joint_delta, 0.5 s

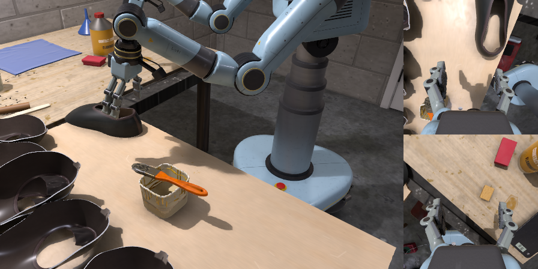R joints 44 0 91 0 -107 0, 634 -242 166, 34 0 -94, 0 -100 0, 104. L joints 45 7 85 13 -112 -30, 607 267 133, 16 -10 -98, -54 -84 0, 95. Torso joints 261. Camera 490 1099 583, -9 -83 -55, -100 10 2

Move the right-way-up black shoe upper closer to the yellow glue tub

R500500500501500500500 L589354301329586518509
